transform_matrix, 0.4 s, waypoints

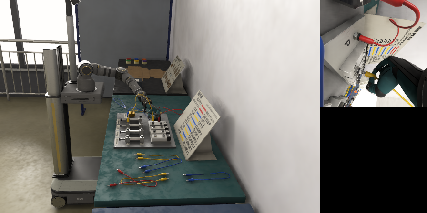R 535 -410 92, -20 -88 -44, 94 -30 16, 2, tips 14 28 90, 16 46 91, 5 38 53. Base. Camera 387 -1957 832, 11 92 -39, 99 -10 6
matrix: 0.272 0.941 -0.201 0.535 0.378 -0.297 -0.877 -0.410 -0.885 0.162 -0.437 0.092; gripper: 0.002; thumb: 0.014 0.028 0.090; index: 0.016 0.046 0.091; middle: 0.005 0.038 0.053
base: 0.000 0.000 0.000

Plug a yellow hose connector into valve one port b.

matrix: 0.189 0.953 -0.237 0.536 0.420 -0.297 -0.858 -0.410 -0.888 0.062 -0.456 0.093; gripper: 0.001; thumb: 0.015 0.038 0.086; index: 0.018 0.038 0.086; middle: 0.005 0.038 0.052
